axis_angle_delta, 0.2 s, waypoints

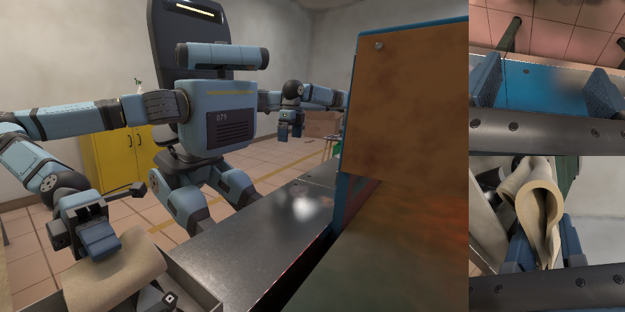R 467 -628 826, 95 2 -31, 31 0 95, 28. L 361 80 879, 0 0 -100, 0 100 0, 94. Camera 794 -700 1060, -65 70 -29, 73 68 -1

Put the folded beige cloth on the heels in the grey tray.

right position: 0.0 0.0 0.1
left position: 0.0 0.0 0.0
